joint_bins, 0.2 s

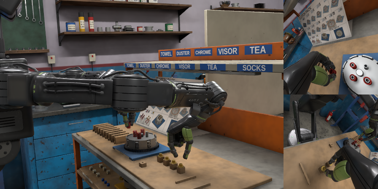R joints 86 43 -94 52 126 -96 -112, 512 -316 74, 0 1 -100, -50 87 0, 8, tips 15 30 125, 15 63 125, 6 43 74, -10 40 66, -21 39 59. L joints 85 13 -87 96 51 -109 113, 503 31 114, 0 1 -100, -81 -59 0, 10, tips 15 -35 124, 24 -59 126, 6 -60 125, -10 -42 59, -21 -40 54. Torso joints 431. Base. Camera -30 -1052 398, 48 87 -14, 87 -49 -5

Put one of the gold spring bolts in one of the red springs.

129 128 128 129 128 127 129 21 128 128 128 128 128 128 128 128 128 128 128 128 128 128 128 146 98 114 91 146 142 129 0 128 128 128 128 128 128 128 128 128 128 128 128 128 128 128 126 128 128 128
